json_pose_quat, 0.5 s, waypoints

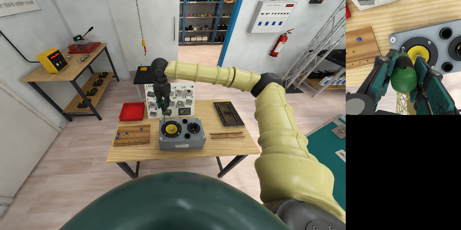R 647 5 319, 0 0 -100, -50 -86 1, 30. Base. Head -5 48. Camera 129 -7 800, 67 -6 -74, -9 -100 0
{"arm": {"position": [0.647, 0.005, 0.319], "rotation": [0.003, 0.965, -0.261, -0.001], "gripper": 0.030}, "base": [0.000, 0.000, 0.000], "head": [-0.087, 0.838]}

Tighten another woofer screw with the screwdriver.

{"arm": {"position": [0.646, 0.009, 0.319], "rotation": [0.002, 0.967, 0.254, -0.005], "gripper": 0.000}, "head": [-0.086, 0.838]}
